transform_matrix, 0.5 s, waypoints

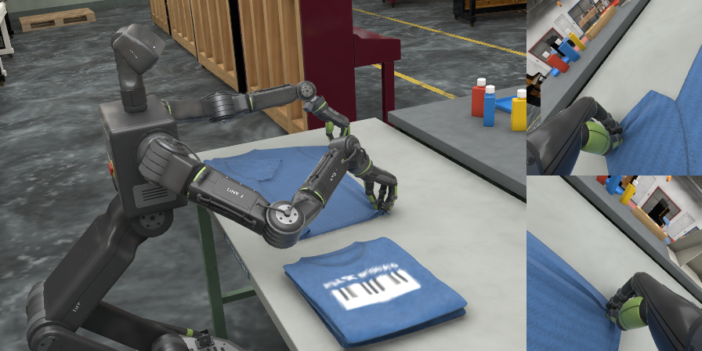R 604 -225 817, 1 1 -100, 100 4 1, 0, tips 14 37 125, 21 49 125, 4 48 125, -12 47 122, -28 49 109. L 705 251 818, 0 0 -100, -87 49 0, 0, tips 15 -35 125, 21 -49 125, 6 -51 126, -12 -47 122, -28 -49 109. Base. Camera -162 -1674 1611, 27 88 -39, 94 -33 -9
right matrix: -0.036 0.999 0.009 0.604 0.999 0.036 0.008 -0.225 0.007 0.009 -1.000 0.817; gripper: 0.000; thumb: 0.014 0.037 0.125; index: 0.021 0.049 0.125; middle: 0.004 0.048 0.125; ring: -0.012 0.047 0.122; little: -0.028 0.049 0.109
left matrix: -0.487 -0.873 -0.002 0.705 -0.873 0.487 0.000 0.251 0.001 0.001 -1.000 0.818; gripper: 0.000; thumb: 0.015 -0.035 0.125; index: 0.021 -0.049 0.125; middle: 0.006 -0.051 0.126; ring: -0.012 -0.047 0.122; little: -0.028 -0.049 0.109
base: 0.000 0.000 0.000

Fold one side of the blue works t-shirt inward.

right matrix: -0.035 0.999 0.005 0.599 0.999 0.035 0.006 -0.226 0.006 0.005 -1.000 0.834; thumb: 0.020 0.072 0.107; index: 0.019 0.030 0.116; middle: 0.005 0.039 0.120; ring: -0.012 0.048 0.122
left matrix: -0.487 -0.874 -0.004 0.703 -0.874 0.487 0.003 0.252 0.000 0.005 -1.000 0.841; thumb: 0.020 -0.072 0.107; index: 0.019 -0.029 0.116; middle: 0.005 -0.042 0.120; ring: -0.012 -0.046 0.122
